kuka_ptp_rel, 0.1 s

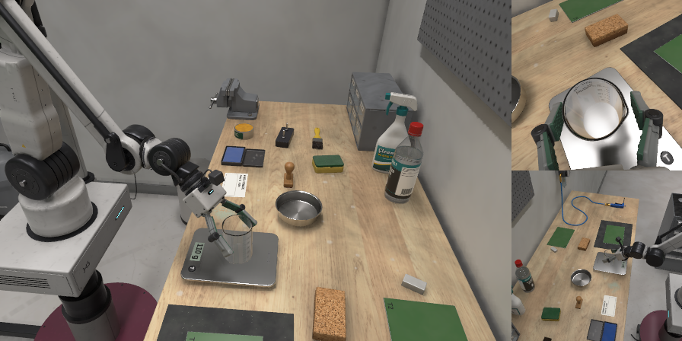R joints 10 6 145 -14 44 -161, 579 -142 957, 68 -30 -67, -40 -92 0, 95. Torso joints 243. Camera 666 -751 1558, -7 83 -56, 100 10 1

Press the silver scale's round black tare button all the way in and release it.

PTP_REL {A1 -0.01, A2 -0.41, A3 -0.24, A4 -0.01, A5 -0.01, A6 0.02}
